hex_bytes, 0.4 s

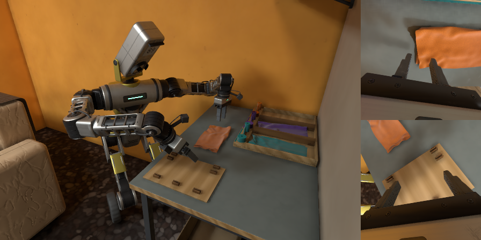R 13 471 693, 47 79 39, 64 0 -77, 100. L 217 512 1083, -3 100 -3, -62 -5 -78, 42. Base. Camera 1321, 0 44 90, 100 1 0

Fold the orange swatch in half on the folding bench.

8008008008008008001868197E59BA7FD808719A34800800800
